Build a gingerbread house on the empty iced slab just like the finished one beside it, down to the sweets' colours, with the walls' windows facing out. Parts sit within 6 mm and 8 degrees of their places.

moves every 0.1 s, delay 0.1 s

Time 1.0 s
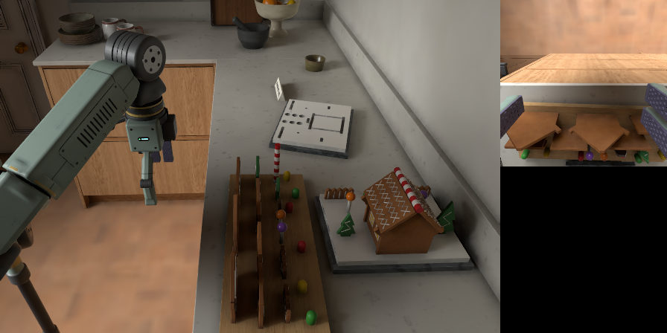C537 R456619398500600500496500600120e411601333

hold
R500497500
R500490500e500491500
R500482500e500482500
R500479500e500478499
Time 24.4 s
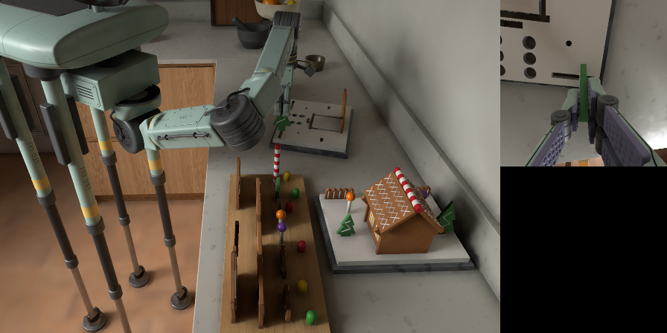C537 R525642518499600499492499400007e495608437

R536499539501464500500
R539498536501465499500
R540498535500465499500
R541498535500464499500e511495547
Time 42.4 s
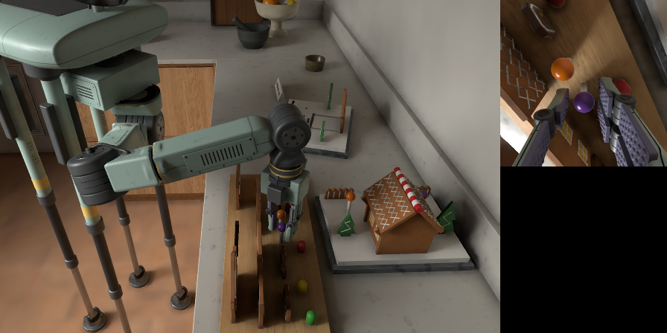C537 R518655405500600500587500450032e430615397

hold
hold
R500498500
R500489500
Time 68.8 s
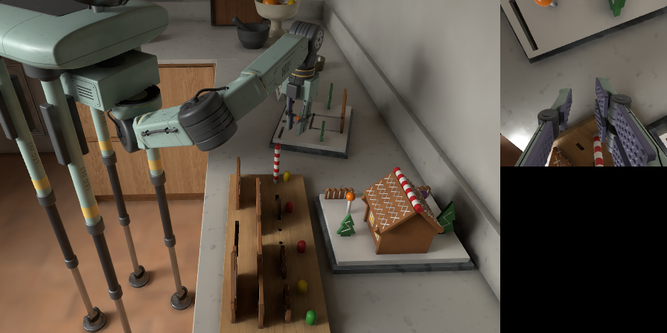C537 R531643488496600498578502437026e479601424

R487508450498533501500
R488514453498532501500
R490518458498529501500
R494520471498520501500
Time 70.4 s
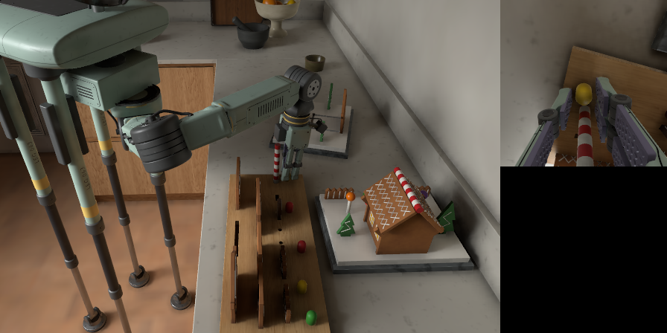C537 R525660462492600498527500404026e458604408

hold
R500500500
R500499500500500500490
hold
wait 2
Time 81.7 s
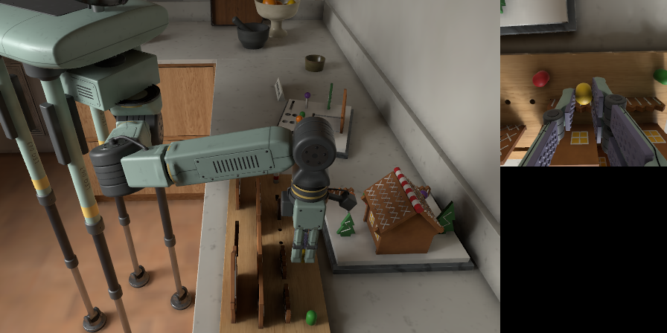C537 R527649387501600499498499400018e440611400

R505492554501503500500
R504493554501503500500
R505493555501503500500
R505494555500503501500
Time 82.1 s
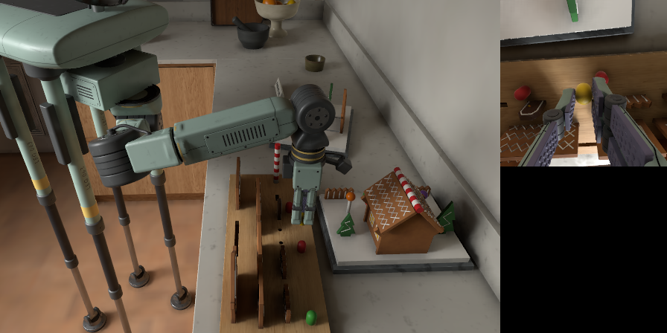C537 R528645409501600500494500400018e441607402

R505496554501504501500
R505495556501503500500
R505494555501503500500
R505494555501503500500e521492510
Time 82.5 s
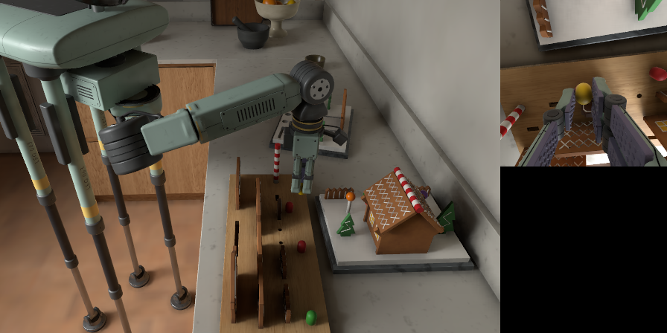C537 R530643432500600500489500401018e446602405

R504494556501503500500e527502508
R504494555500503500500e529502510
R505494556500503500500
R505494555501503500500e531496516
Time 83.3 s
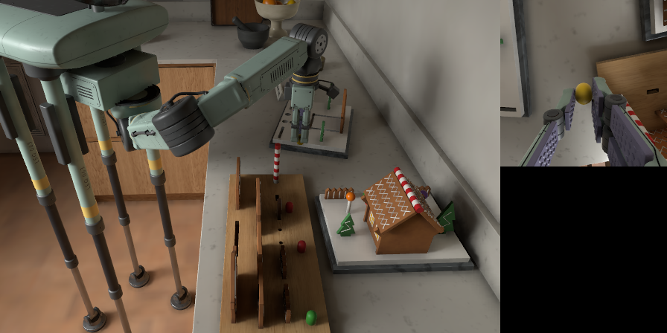C537 R533639478500600500480500402018e470599417

R504496555501503500500e533499529
R504495554501503500500e529495532
R504495553500503499500e532502533
R503497554500503499500e532503536
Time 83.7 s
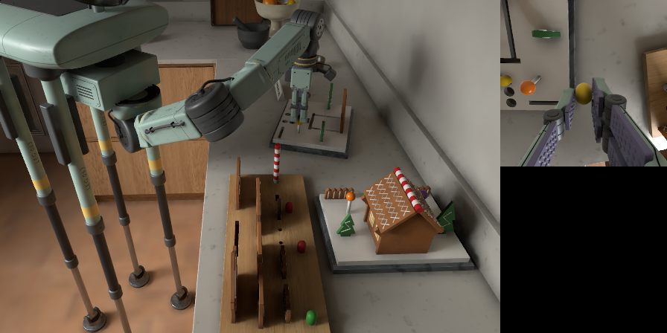C537 R535637501500600500476500403018e484598430

R504499554501503500500e527499538
R504501553501503500500
R504505554501503500500
R503513554500503499500e523508540
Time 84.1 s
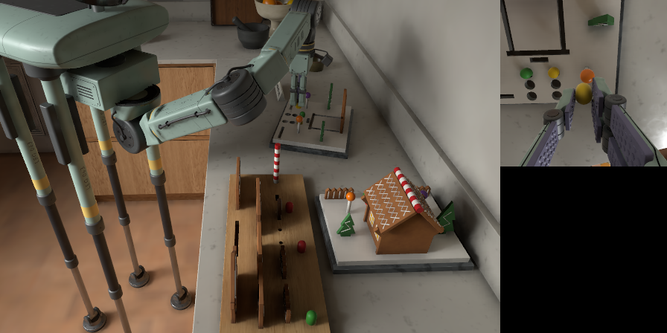C537 R536636523500600500471500404018e495598446

R502522549500503499500e525520536
R502532539
R503537526501502500500
R502533513
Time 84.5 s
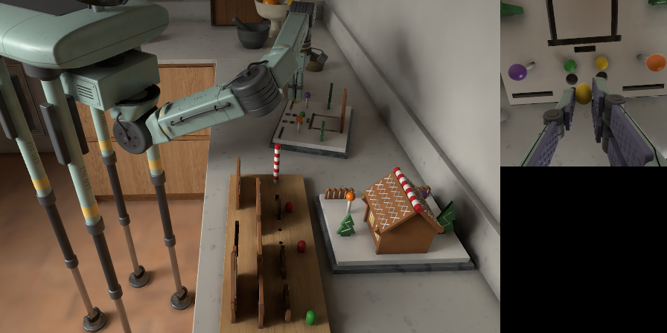C537 R537644544500600499468499405018e505603462

R501526505
R501513500
hold
hold
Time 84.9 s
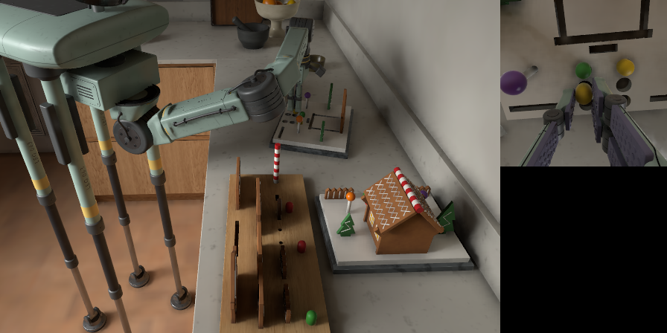C537 R537655548500600500467500406018e507607464

hold
R500500500
R500502500
R499503499
R499503499
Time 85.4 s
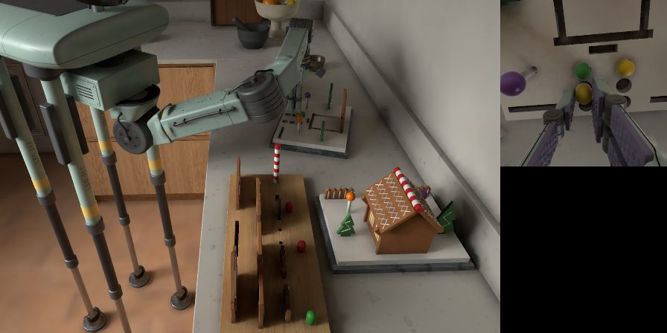C537 R537655548500600500467500406018e507608463

R500503500
R501504500
R501504500
R500504500
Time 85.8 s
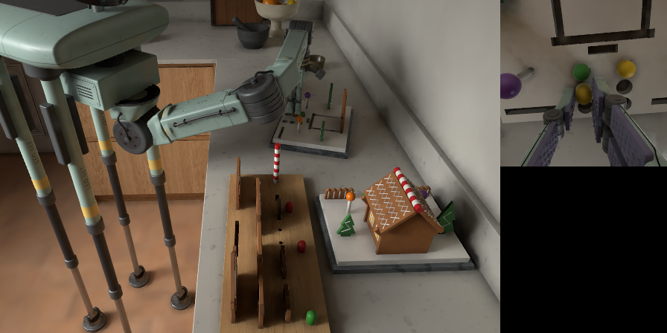C537 R537657547500600500467500406018e507608463

R500505499
R501506499
R501505500
hold
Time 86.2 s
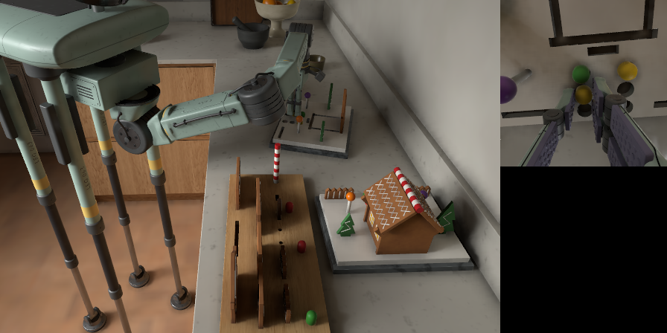C537 R537659547500600500467500406019e507609462

R501502500
hold
hold
R500501499500500500508
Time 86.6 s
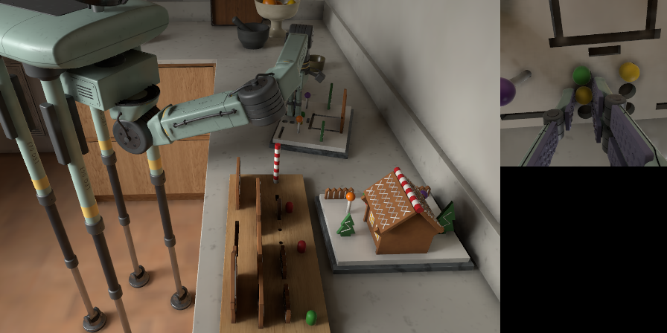C537 R537659547500600500467500406018e507609463

hold
hold
hold
hold
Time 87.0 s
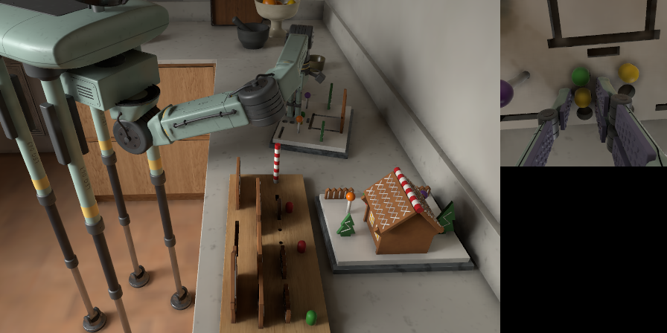C537 R537660547500600500467500406026e507609462

hold
R501489501
R501478499
R499467490500498500500
R498463478500495500500
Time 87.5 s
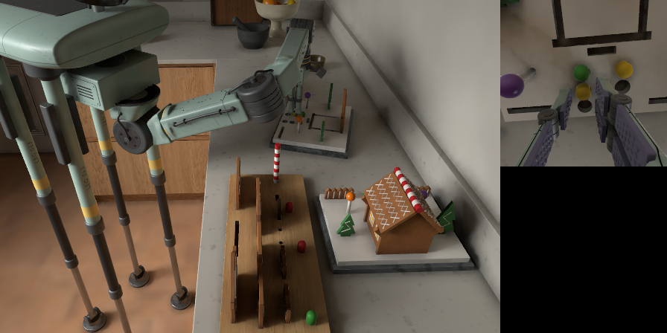C537 R537654547500600500467500406026e507607463

R496466465500492500500
R494473455500490500500e485496465
R494480450500490500500e484501462
R493485449500490500500e482503461
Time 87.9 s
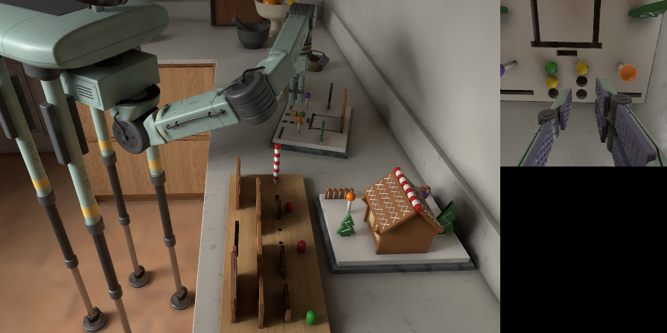C537 R536640531501600501478501402026e501603453

R493488447499489500500e480505461
R493490447499489501500
R493492446499489501500
R493493446500489501500e471501464
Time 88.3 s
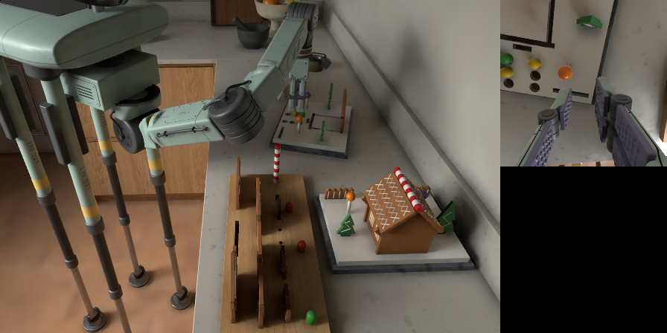C537 R533635509501600501494501400026e493605436

R494493446500489500500e467496467
R494492446499490500500e467498470
R494493446499490501500e465496473
R493494447499489501500e467498476
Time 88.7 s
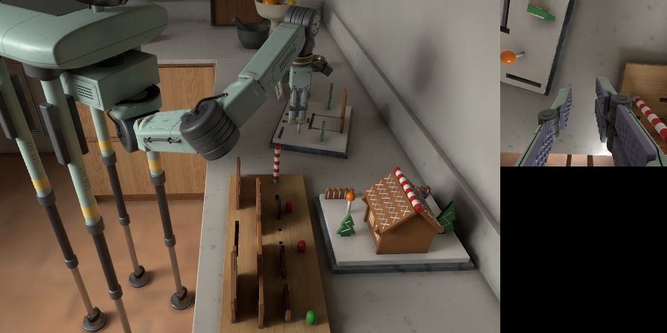C537 R531632487501600501509501400026e480605422

R493493447499489500500e465496478
R493493447500490500500e464497480
R492495446500490500500e466500482
R492499447499489500500e466499485
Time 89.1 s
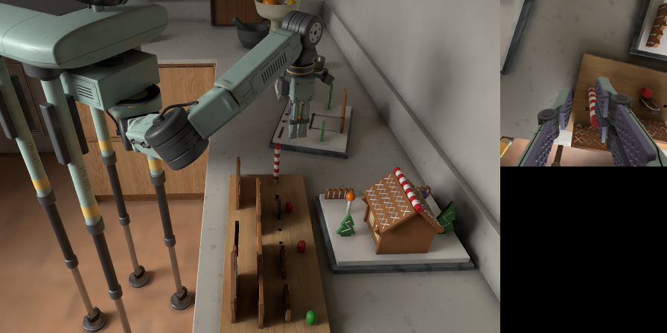C537 R528629464501600501524501403026e465604412

R492505447499489500500e467501486
R492512449499490500500e466500488
R494524453500490500500e471509487
R495533459499490500500e474510489
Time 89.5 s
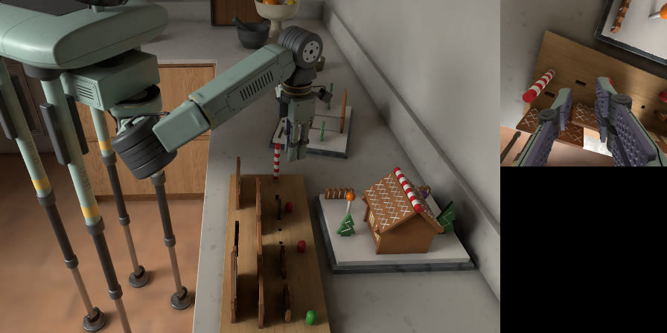C537 R525632442501600501539500408026e451605405

R497540470499491500500e477511490
R497541481499492500500e485514491
R499535491e493515493
R500525497500498500500
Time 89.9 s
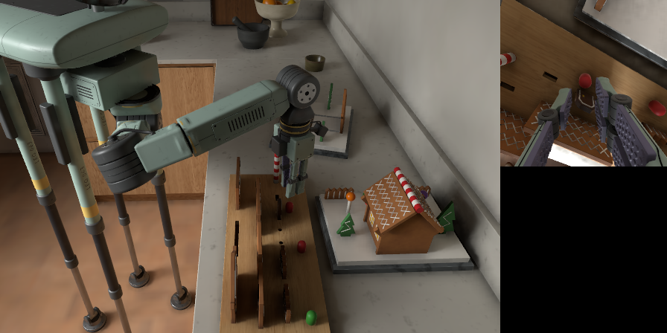C537 R524649431500600500550500414026e442610401

R500513499
hold
hold
hold
R500509500
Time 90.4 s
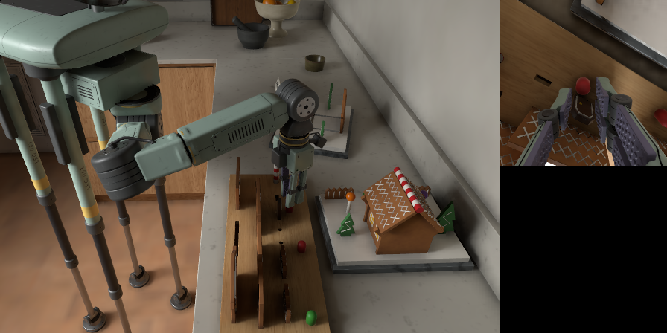C537 R524654430500600500551500414026e441613399

R499517499
R499518500
R500510500
R500505501
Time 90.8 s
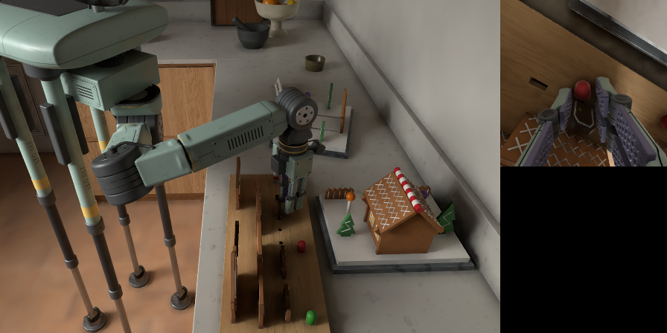C537 R523659430500600500551500414026e441616398

hold
hold
R500500500
R500500500500500500489
hold
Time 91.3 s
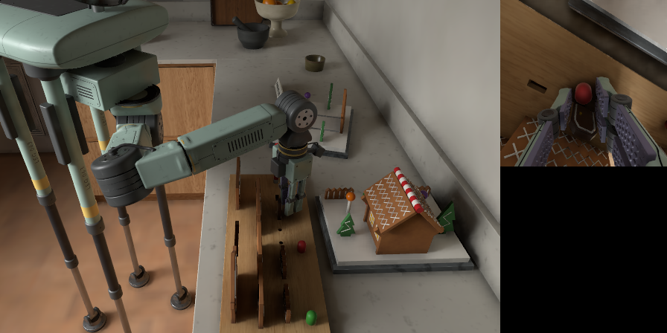C537 R523660430500600500551500414026e441616398

hold
hold
R501499501
R502492507500502500500
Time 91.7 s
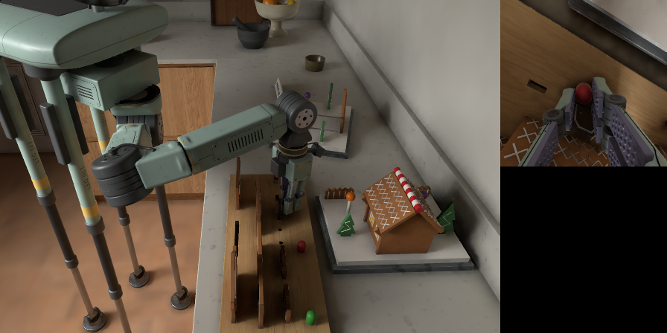C537 R523660430500600500551500414018e441616398

R505485515500503500500
R509482530500506500500
R512483544500510500500
R513484551500511500500
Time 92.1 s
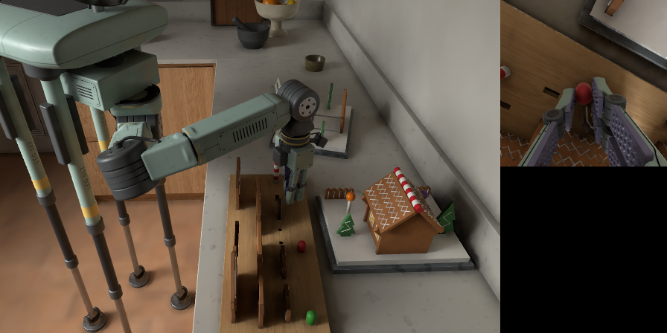C537 R525655437500600500546500411018e445612400

R514484554500512500500
R515486554500512500500
R516486555500512500500e536483524
R516487555501512500500e541495523
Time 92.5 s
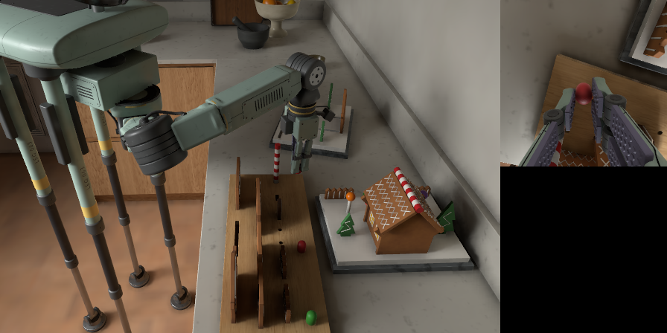C537 R531649459500600499531499405018e458603409

R515487554501512500500e540497525
R515487555501512499500e540499528
R514487555500512499500e539499531
R512488553500511500500e534495533
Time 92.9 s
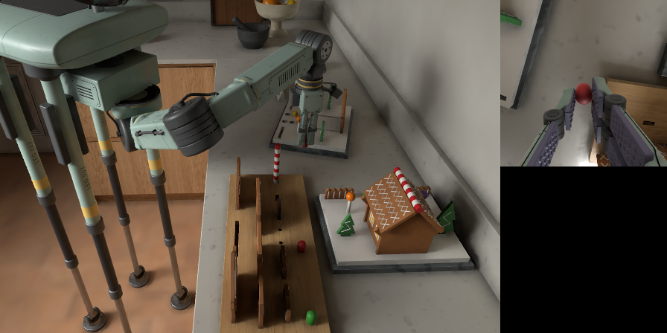C537 R537643482500600500513500401018e475601420

R510488552500511500500e529490536
R509489554501512499500e531498537
R506490554501512499500e528499537
R500491555501512500500e524496538
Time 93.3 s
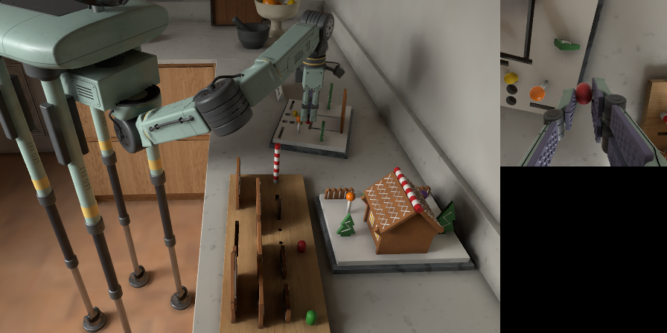C537 R542638505500600500497500400018e488599435

R493493552500512499500e521500535
R485504548500512499500e518505527
R481519542500511500500
R484535530501510500500
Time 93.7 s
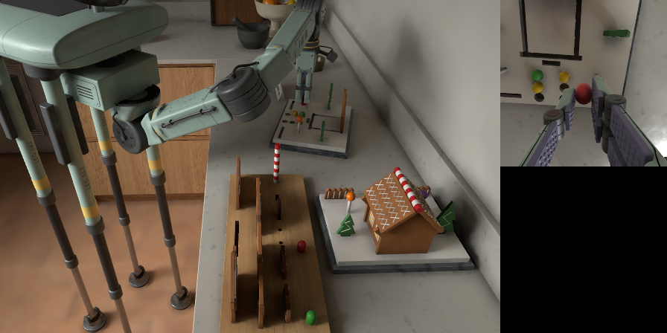C537 R539636527501600500479500402018e498599450

R491543516501509500500
R497539505501506500500
R500527501
R500514500
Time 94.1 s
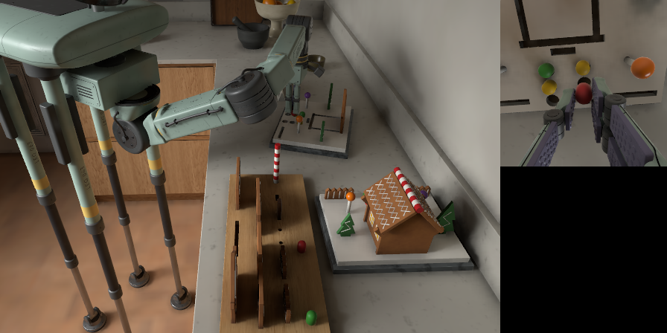C537 R534651535500600500467500406018e501603452

hold
hold
hold
hold
R500502499500501500500
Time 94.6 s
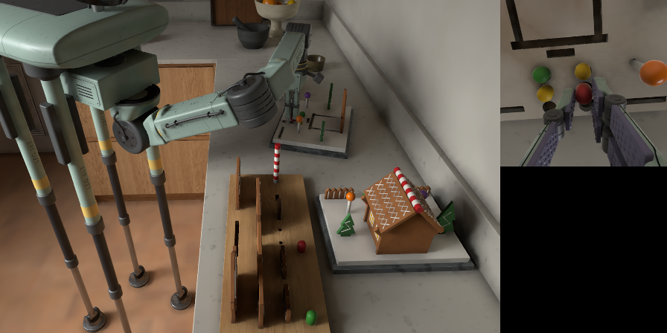C537 R534655535500600500467500406018e501604452

R500504498
R500505499499500500500
R500504500
R500504500
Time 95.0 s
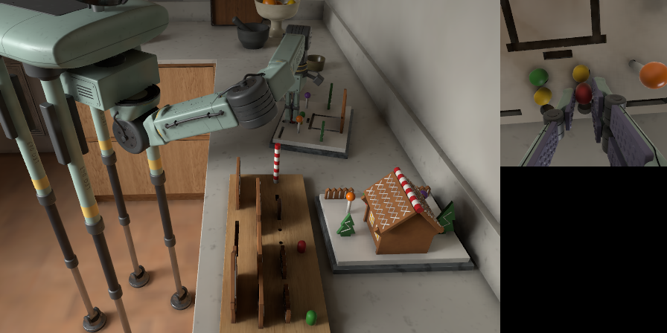C537 R534657535500600499466500406018e501604451

R500504499
R500504499
R500506500
R501507499
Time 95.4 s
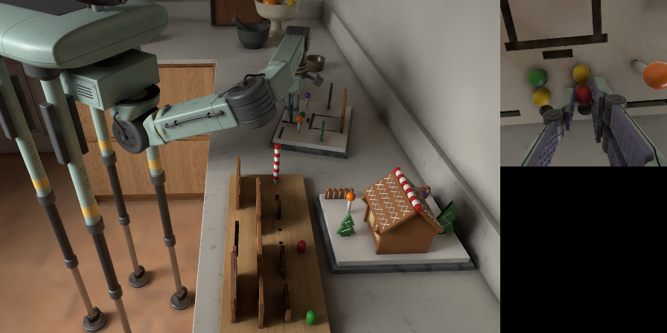C537 R534657535501600500466500406018e502605451

R501507499
R501500500
hold
hold
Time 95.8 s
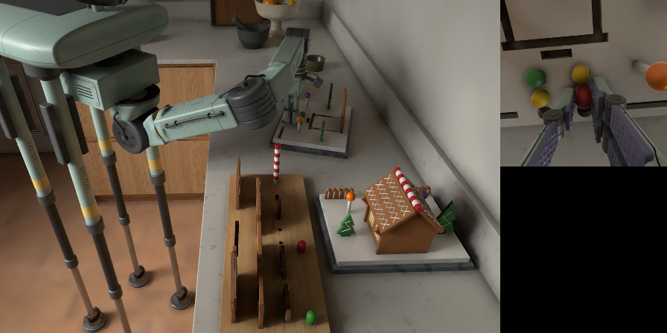C537 R534658535500600499466500406018e502605451

hold
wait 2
R500499499
R500499499501500501500
R500500500
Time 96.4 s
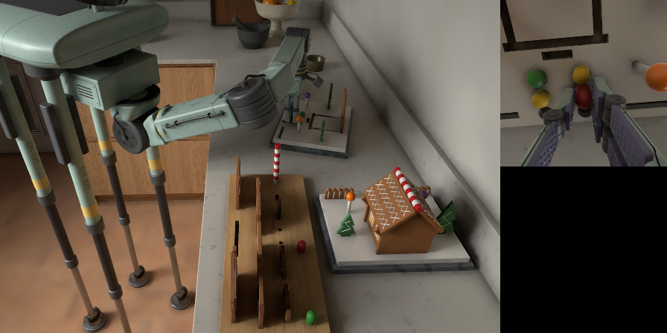C537 R534658535500600499466500406018e502605451

hold
R500502501
R501504500
R501505499
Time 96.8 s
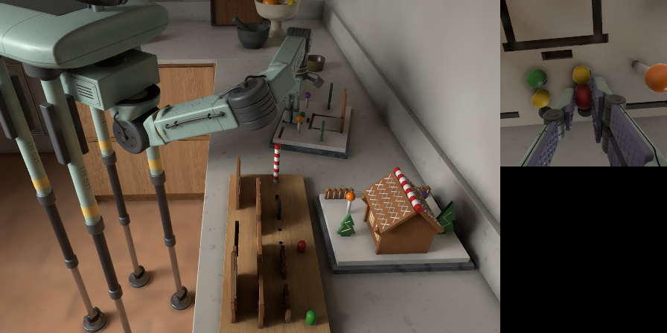C537 R534658535500600500466500406018e502605451

R501505499
hold
hold
hold
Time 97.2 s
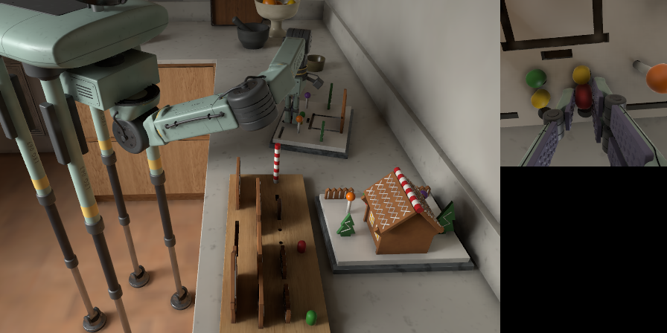C537 R534659535500600500466500406018e502606451

R500500500500500500500
hold
hold
hold
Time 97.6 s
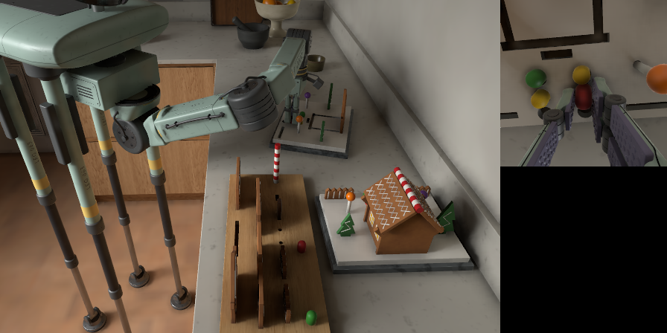C537 R534659535499600501467500406018e502606451

R501500500500500500508
hold
hold
hold
hold
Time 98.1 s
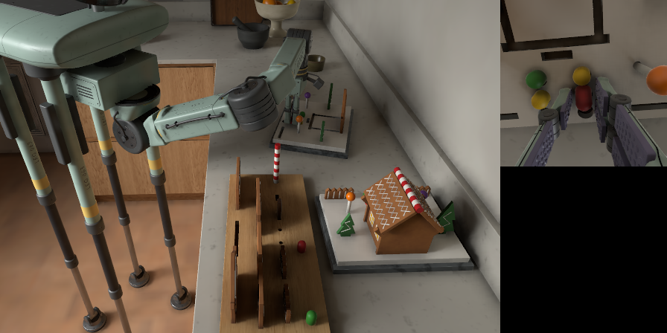C537 R534659535499600501467500406026e502606451

hold
R500490500
R500478499
R502464495500503500500
R505457490500506500500
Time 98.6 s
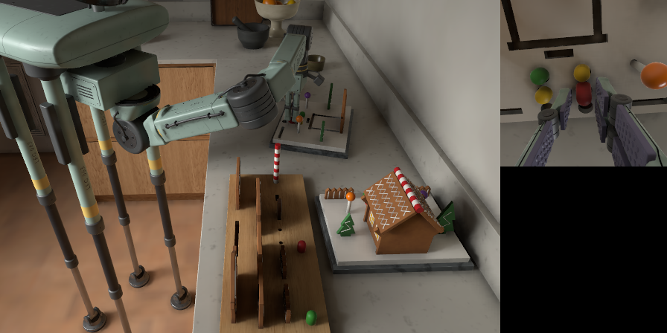C537 R534655535499600501467500406026e501604451

R510458479499509500500
R515466467499511500500
R518481457500513500500
R517494452500514500500
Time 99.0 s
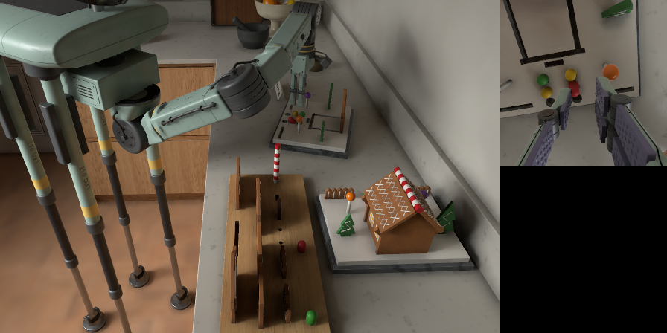C537 R538638527500600500456500410026e496597449

R512502447500514500500
R505505446500513500500
R499506444499513500500e477506465
R496506445499513500500
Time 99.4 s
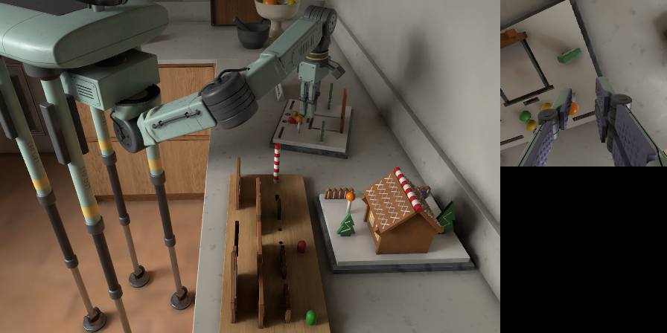C537 R544637505500600501439501421026e488597436

R495507444499514501500
R494506444500514501500
R493506447500513500500
R492506446499513500500
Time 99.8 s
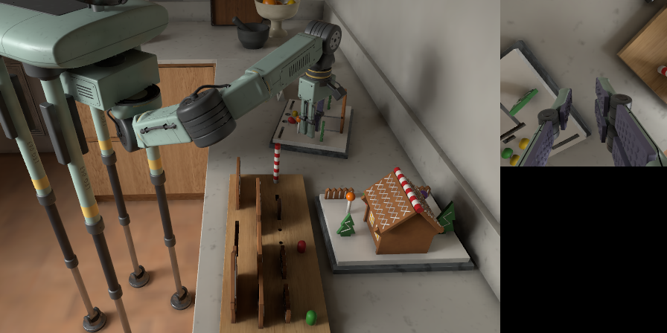C537 R542640482500600501424500435026e477599422

R491506445499513500500
R491507446500513500500
R490507447500513500500e471509481
R490507448499513501500
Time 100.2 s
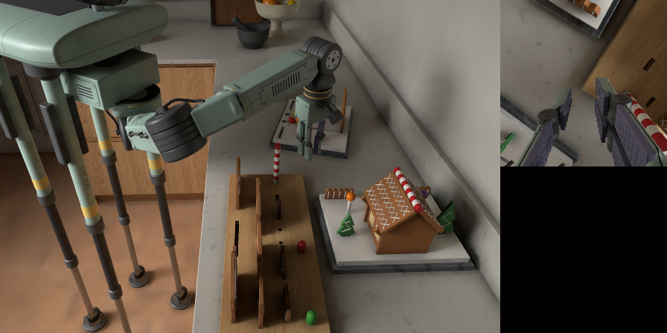C537 R538643459500600501413501450026e463601412

R490506446499513501500
R491504444499513500500
R490504446500513500500
R489505447500514500500
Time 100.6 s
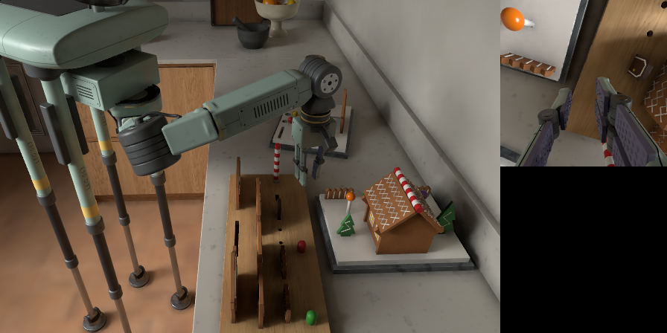C537 R535645436500600501405500468026e452604406

R489507447499514500500
R490508447499513500500
R490509448499512500500
R491510453499511500500
